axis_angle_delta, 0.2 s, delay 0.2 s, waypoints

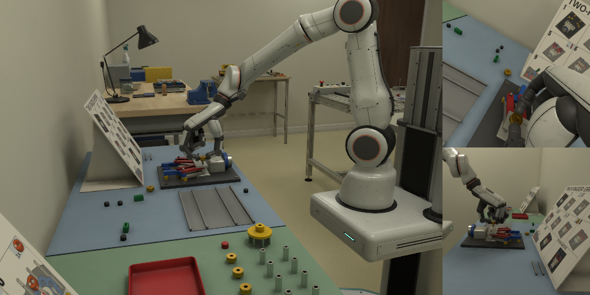R 483 -276 883, 1 16 -99, 100 -8 0, 7, tips 25 46 153, 26 86 156, 9 64 89, -15 60 80, -31 60 72. Base. Camera 765 870 1264, -28 -92 -28, -96 30 -2

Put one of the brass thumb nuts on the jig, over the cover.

position: 0.0 0.0 -0.4; rotation: -0.23 0.86 0.46 0.1; gripper: 0.0; thumb: 0.2 1.2 -0.4; index: 0.2 -1.2 -0.5; middle: 0.0 0.0 0.0; ring: 0.0 0.0 0.0; little: 0.1 0.0 0.0
base: 0.0 0.1 0.0
